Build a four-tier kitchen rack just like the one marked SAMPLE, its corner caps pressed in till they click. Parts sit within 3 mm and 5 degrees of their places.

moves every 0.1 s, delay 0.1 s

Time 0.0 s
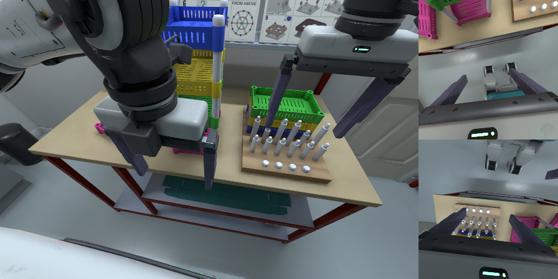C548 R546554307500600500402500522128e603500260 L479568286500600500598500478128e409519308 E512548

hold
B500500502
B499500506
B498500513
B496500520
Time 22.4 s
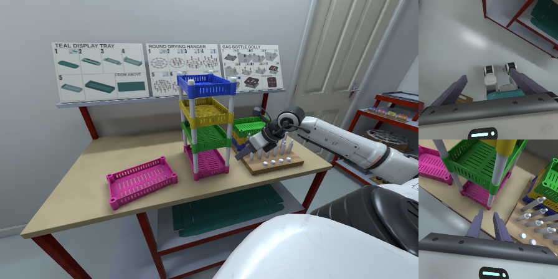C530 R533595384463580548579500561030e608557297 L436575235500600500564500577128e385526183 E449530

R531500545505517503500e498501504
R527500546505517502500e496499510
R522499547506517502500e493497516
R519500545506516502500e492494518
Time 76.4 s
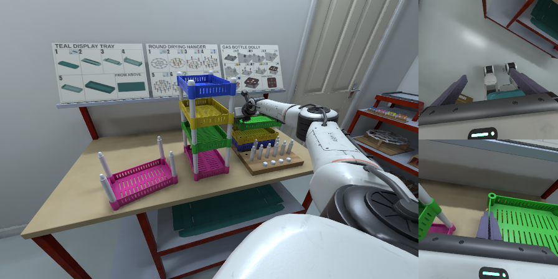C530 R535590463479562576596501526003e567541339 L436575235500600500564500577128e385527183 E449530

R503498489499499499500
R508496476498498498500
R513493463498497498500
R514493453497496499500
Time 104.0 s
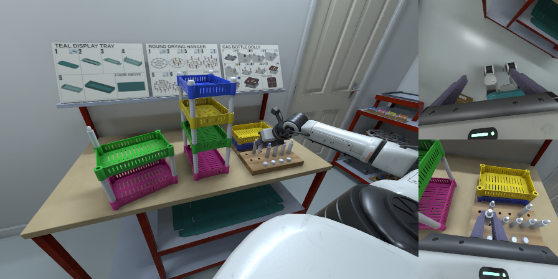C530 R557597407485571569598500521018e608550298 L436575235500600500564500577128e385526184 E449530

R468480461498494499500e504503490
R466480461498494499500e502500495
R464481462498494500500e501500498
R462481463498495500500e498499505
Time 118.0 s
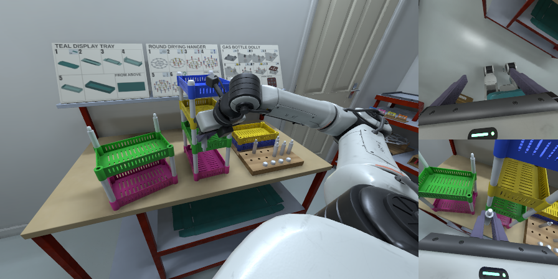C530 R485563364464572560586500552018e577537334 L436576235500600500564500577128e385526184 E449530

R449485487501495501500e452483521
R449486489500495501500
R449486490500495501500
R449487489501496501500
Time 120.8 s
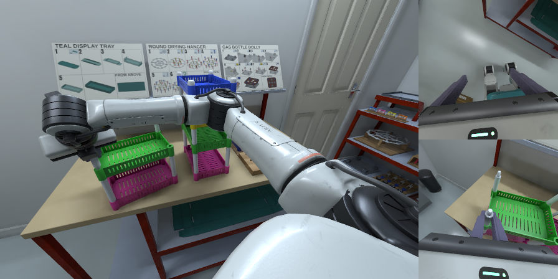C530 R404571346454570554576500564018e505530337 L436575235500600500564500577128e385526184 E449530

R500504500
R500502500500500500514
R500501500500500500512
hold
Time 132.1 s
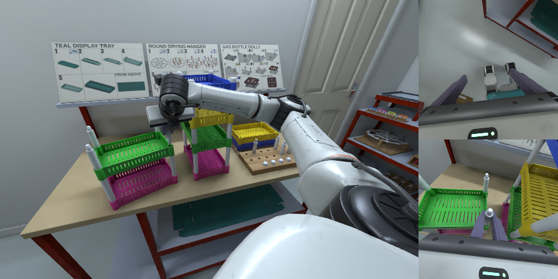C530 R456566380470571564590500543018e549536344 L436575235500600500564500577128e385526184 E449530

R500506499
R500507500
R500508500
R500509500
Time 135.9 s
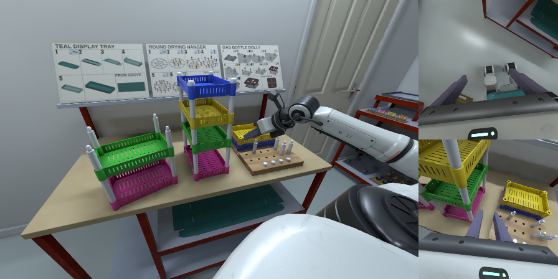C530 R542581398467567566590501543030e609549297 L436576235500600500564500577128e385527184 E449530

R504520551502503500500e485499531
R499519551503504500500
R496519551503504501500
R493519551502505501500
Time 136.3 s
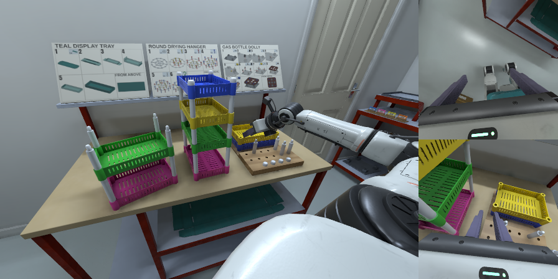C530 R544590421470565570592500539030e602547311 L436575235500600500564500577128e385526183 E449530

R491518550502506501500
R490518549503506501500
R489516546503507501500
R489512537502506500500
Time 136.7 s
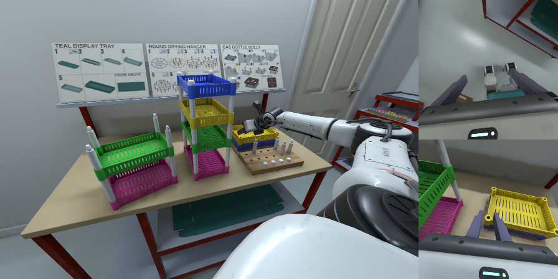C530 R541599445476562574595500530030e587542327 L436575235500600500564500577128e385526183 E449530

R489508526501505500500
R493504514
hold
hold
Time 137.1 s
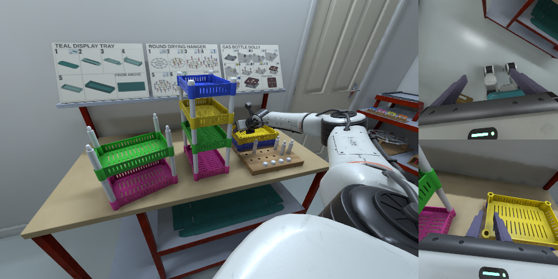C530 R539602452480562576597500526030e580541333 L436575235500600500564500577128e385526183 E449530

hold
hold
hold
R498501500
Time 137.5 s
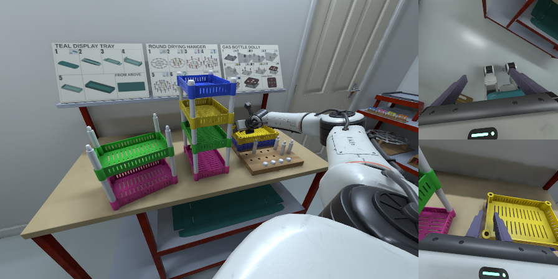C530 R538602452480562576597500526030e579541333 L436575235500600500564500577128e385526184 E449530

hold
hold
hold
R498508509
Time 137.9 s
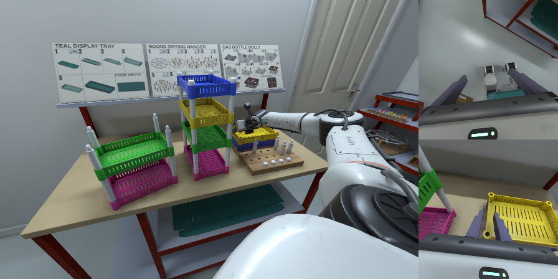C530 R538602452479562576597500526030e579541333 L436575235500600500564500577128e385526184 E449530

R495517518
R494519521
R495516520
R496513517
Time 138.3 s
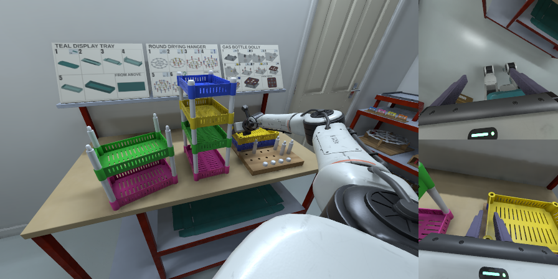C530 R536608459479562576596500526030e567544339 L436575235500600500564500577128e385526183 E449530

R496511514
R498507508
hold
hold
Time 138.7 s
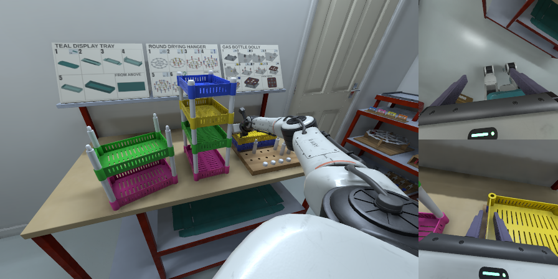C530 R535612464479562576596500526030e560549341 L436575235500600500564500577128e385526183 E449530

R500499500500500500470
hold
hold
hold
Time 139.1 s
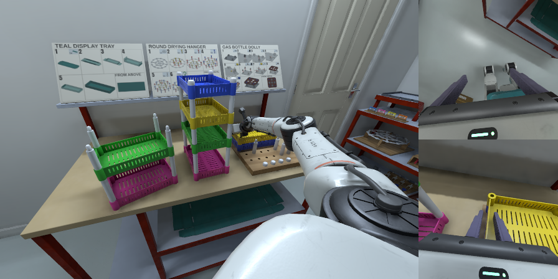C530 R535612464479562576597500526018e560548341 L436575235500600500564500577128e385526184 E449530

hold
hold
R500499500
R499491500
R500481499
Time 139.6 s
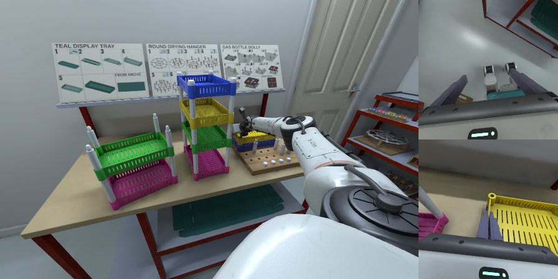C530 R535612464479562576597500526003e560548341 L436575235500600500564500577128e385527183 E449530

R501474500
R501474500
R500484501
hold
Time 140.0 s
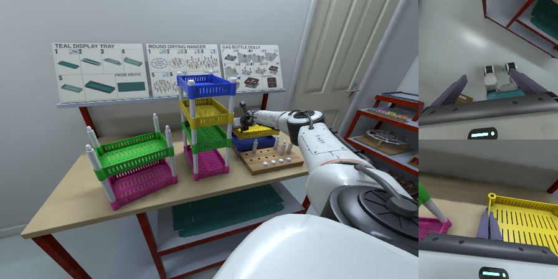C530 R535602464479562576597501526003e563543341 L436575235500600500564500577128e385527184 E449530

R500499500
hold
hold
hold
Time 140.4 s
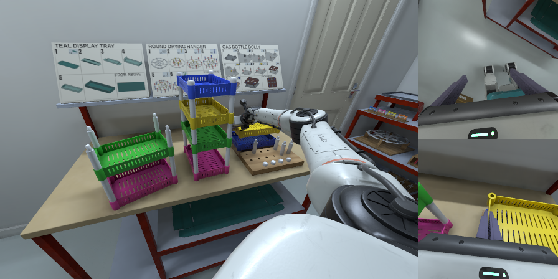C530 R535601463479562576597501526003e564543340 L436575235500600500564500577128e385526183 E449530

hold
hold
R501500501
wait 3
R503493490500499499500
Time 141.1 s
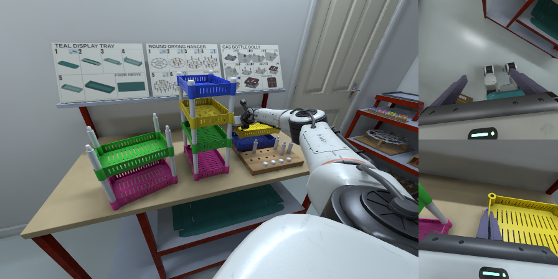C530 R535601464479562576597501526003e563543341 L436575235500600500564500577128e385526183 E449530

R507487478499498498500
R511481466499497499500
R511478459498496500500
R511477454497496499500
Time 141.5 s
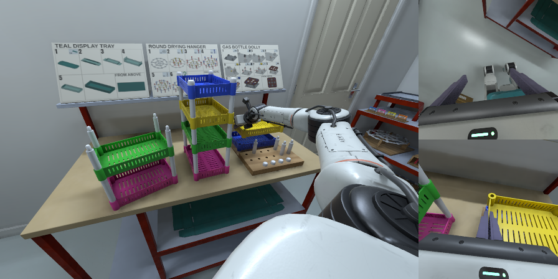C530 R539594451477563574596500529003e582541331 L436575235500600500564500577128e385527184 E449530

R510477452497496499500e540515466
R510477451497497499500e535518466
R509478450496497499500e528516469
R508479449496498498500e522515472
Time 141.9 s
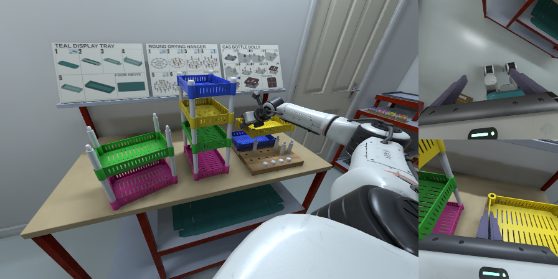C530 R543585432476566571595500533003e597548317 L436575235500600500564500577128e385526184 E449530

R506481448496500498500
R503482448496501498500
R500483448495501498500
R497484448495500498500
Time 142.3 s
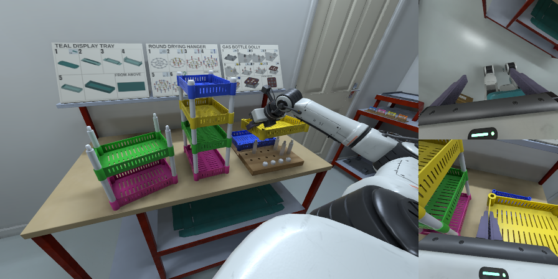C530 R545576407478571567595500531003e604552306 L436575235500600500564500577128e385526184 E449530

R496484447495500498500e507506485
R494485446494501498500e504506491
R490487446493500498500e502502496
R485490447493499497500e500498501
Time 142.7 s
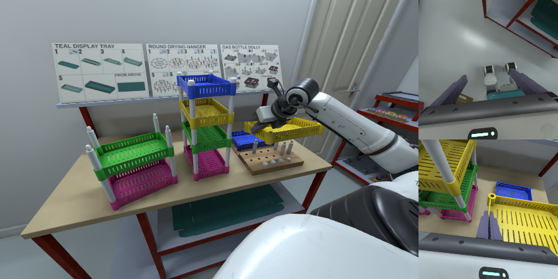C530 R542570387480575563596500530003e607554301 L436575235500600500564500577128e385526184 E449530

R480490449493497497500e496496509
R471493453493495497500
R463495458492494496500
R458497463492492496500
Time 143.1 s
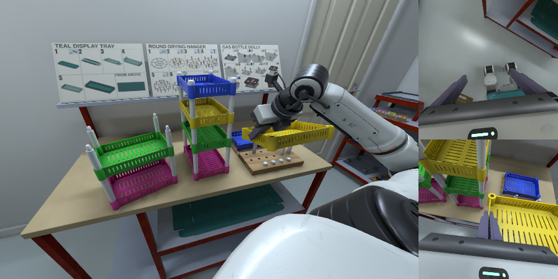C530 R532566366481581555594500533003e603550308 L436575235500600500564500577128e385526184 E449530

R454498468493491497500
R452500470494491497500
R452501471495491496500
R453504472495491497500
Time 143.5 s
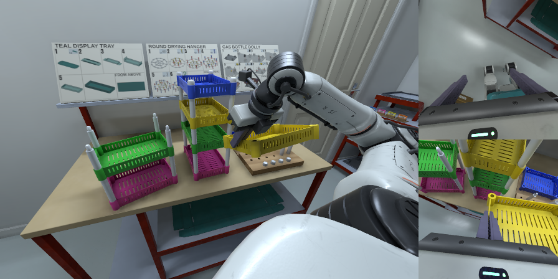C530 R512566352479587544590500544003e591541324 L436575235500600500564500577128e385526184 E449530

R454506471496492498500
R455507469497494498500
R456507468497495498500e453480525
R457507467498495499500e452480520
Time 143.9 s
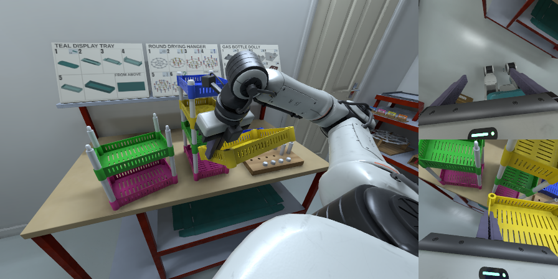C530 R492569339478590537585499553003e571533337 L436575235500600500564500577128e385526184 E449530

R458505466500494500500e448482516
R457504467500493500500e448484513
R455502470501493500500e446485509
R454498473502494501500e444484503
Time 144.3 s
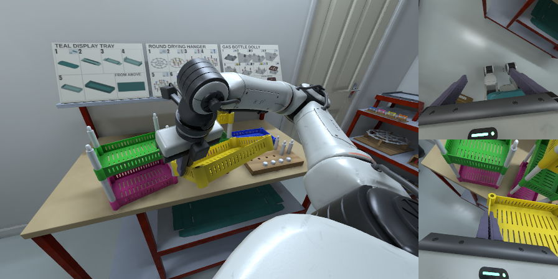C530 R473571325475591534580499560003e547525343 L436575235500600500564500577128e385526184 E449530

R453494474502495502500
R453489477503496503500
R453485483504496503500
R452477494505496504500
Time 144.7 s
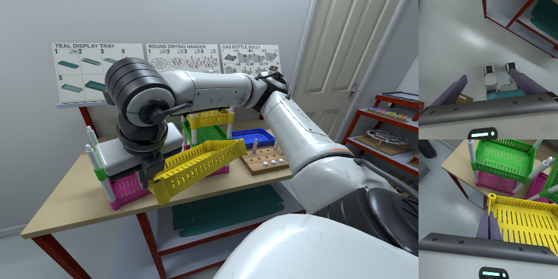C530 R452568314470589536576499565003e524519340 L436575235500600500564500577128e385526184 E449530

R453472504505497505500
R458469515506498506500
R464468524506499506500
R470470529506500506500
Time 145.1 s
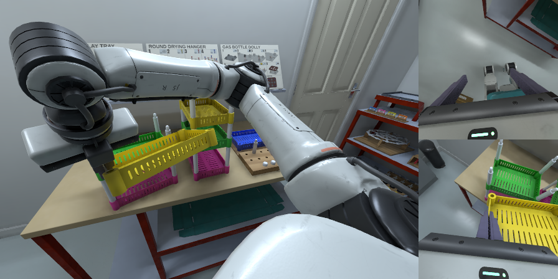C530 R432556317463584541573499568003e514514336 L436575235500600500564500577128e385526184 E449530

R473474531506500505500e498492496
R473477533506501505500e498494497
R471479537506501505500e495497497
R467482540506502505500e490500496
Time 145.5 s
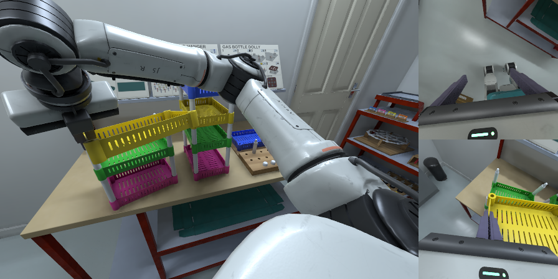C530 R420545331457577547574500568003e511512335 L436575235500600500564500577128e385526184 E449530

R464484542507504505500e485500493
R464487543507505505500e482500491
R465490543507506505500
R467499542507507505500
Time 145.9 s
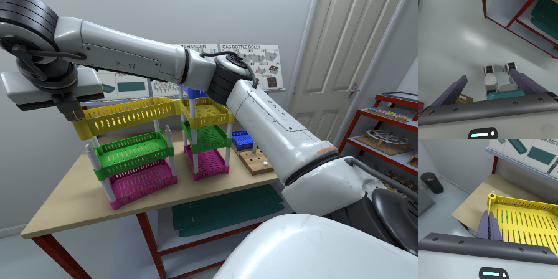C530 R402539350455569557578499562003e502512330 L436575235500600500564500577128e385526184 E449530

R470509539507507505500
R478519529506506504500
R487525519504504502500
R494524510
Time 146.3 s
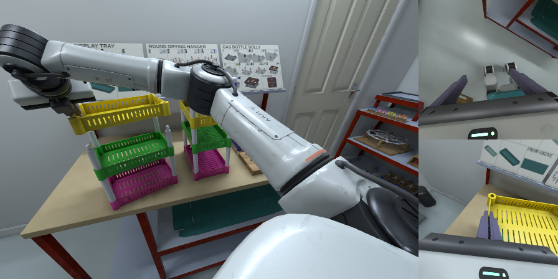C530 R392545362457563565583500556003e494518327 L436575235500600500564500577128e385526184 E449530

R499519504
R501510501
hold
hold
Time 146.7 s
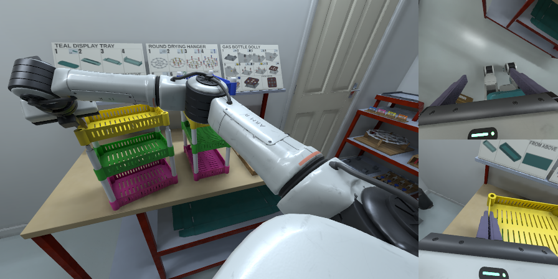C530 R391552364457562566583500555003e494521328 L436575235500600500564500577128e385526183 E449530

hold
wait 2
R501499499
hold
R501499500
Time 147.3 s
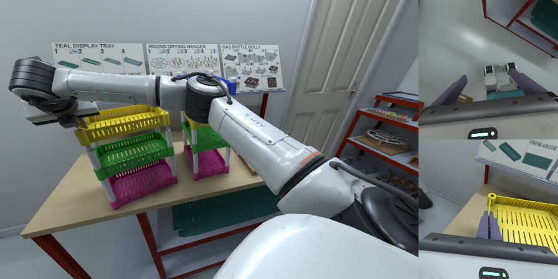C530 R392552364457562566583500555003e494521328 L436575235500600500564500577128e385526184 E449530

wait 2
R500500500501500500500
R500501501
R501504501
R501506500
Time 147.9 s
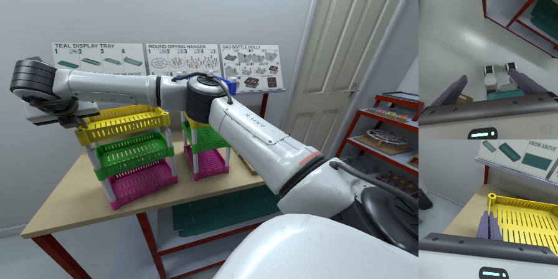C530 R392552364457561566583500555003e495521329 L436575235500600500564500577128e385526184 E449530

R500508499
R500509500
R500508500
R500506500
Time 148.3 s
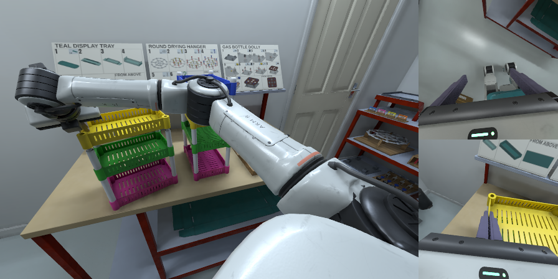C530 R392556364457561566583500555003e495523329 L436575235500600500564500577128e385526184 E449530

R500503500
R500502500500500500527
hold
hold
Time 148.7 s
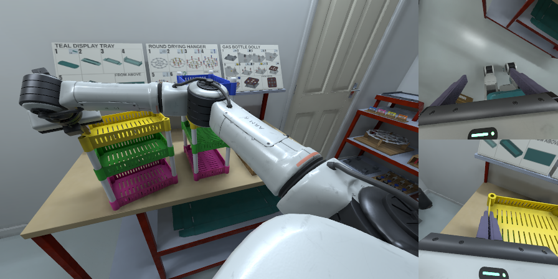C530 R392558364457562566583500555003e495523330 L436575235500600500564500577128e385526184 E449530

R500500500
hold
hold
hold
hold
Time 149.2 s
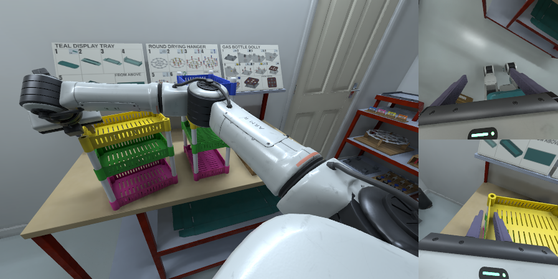C530 R392558364457561566583500555030e495523330 L436575235500600500564500577128e385526184 E449530

R504490495
R508480489
R510472486
R513469485
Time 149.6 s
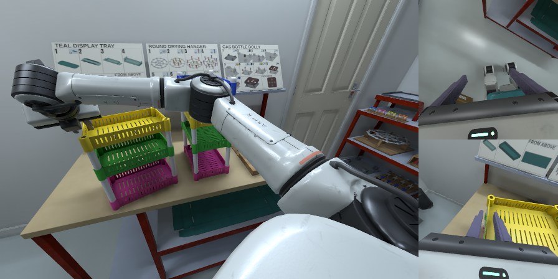C530 R394550360457561566583500555030e497519330 L436575235500600500564500577128e385526184 E449530

R522470486500499500500
R532474488500497500500
R542481493499496500500e539489516
R550489498499496499500
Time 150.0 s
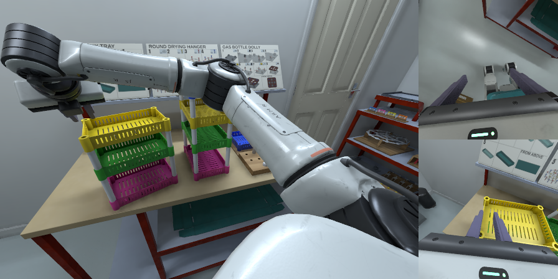C530 R408539355454561564581500558030e509514334 L436575235500600500564500577128e385526184 E449530

R553497502500497499500
R554501504499497499500
R554505505
R555507505
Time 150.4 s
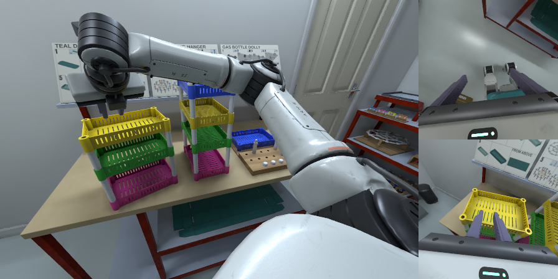C530 R431538356451561562578500562030e532517341 L436575235500600500564500577128e385527183 E449530

R554507505
R553508505499501499500
R553510507499502499500
R554512508499503499500
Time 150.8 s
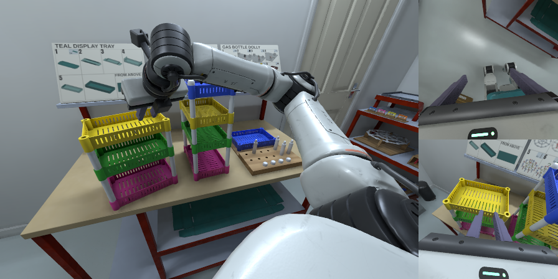C530 R454541358452562562579500561030e554523341 L436575235500600500564500577128e385527183 E449530

R555513510499503498500
R555513511499503498500
R554514511498504499500
R553515512498504499500
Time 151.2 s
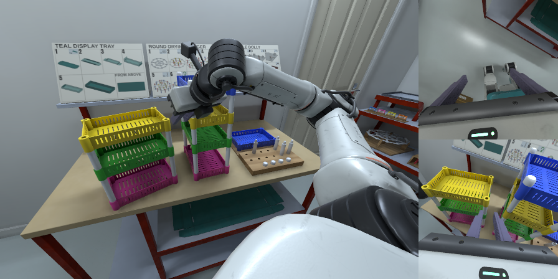C530 R481548363456563564582500557030e576534334 L436575235500600500564500577128e385527183 E449530

R551515514499503499500
R549514516500503499500e540526468
R549514517499504499500e535529467
R550515518499504499500
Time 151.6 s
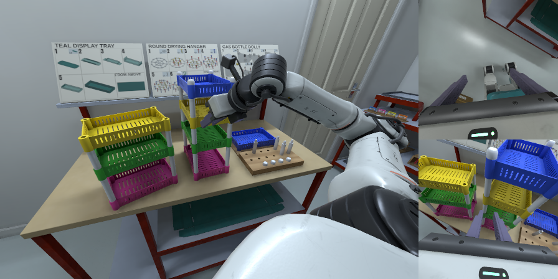C530 R501553369459564565584500554030e595545320 L436575235500600500564500577128e385526183 E449530

R550517518500504500500
R550520518500504500500
R547520521500504500500e519521462
R545521523500504500500e513519467
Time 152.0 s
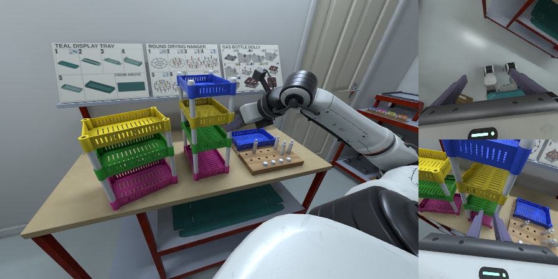C530 R522561377462564567587500549030e606556302 L436575235500600500564500577128e385526184 E449530

R544522524500504500500e510516470
R543523525501504500500e507513473
R542524525501504500500e505511477
R542524525501503500500e503509482
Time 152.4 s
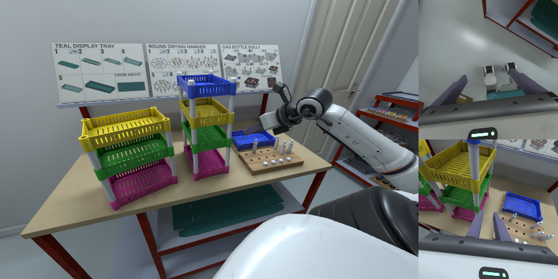C530 R541572388466563569590500544030e609562290 L436575235500600500564500577128e385526184 E449530

R542524525501503500500e502508485
R543524524501503500500e501507488
R542525522501503500500e500508490
R542526521501503500500e499509493
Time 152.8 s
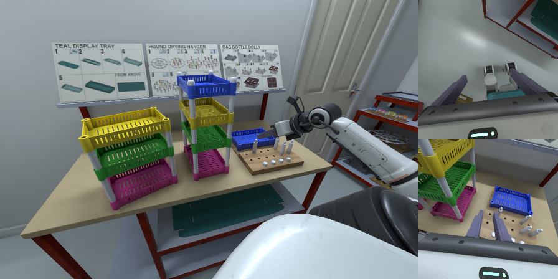C530 R560583398468563571591500541030e609566285 L436575235500600500564500577128e385526184 E449530

R543527521502503501500e498509495
R544527520e497509497
R544527518502502500500e496509500
R543526517502503500500e495510502
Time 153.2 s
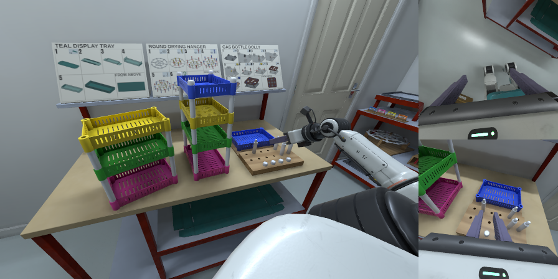C530 R581596408470560574593500538030e608570284 L436575235500600500564500577128e385526183 E449530

R543525516502503501500e495509505
R541523515502502501500e494508508
R533519511502502500500e494507508
R523513507e495505506
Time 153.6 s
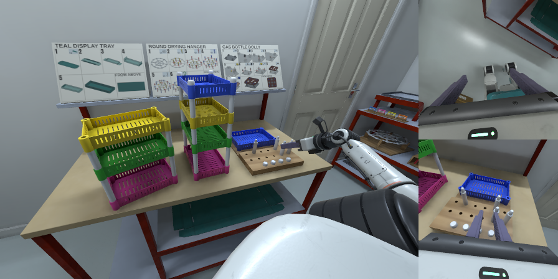C530 R596605413470558576593501536030e605574287 L436575235500600500564500577128e385527183 E449530

R512506504
hold
R500500500500501500500
hold
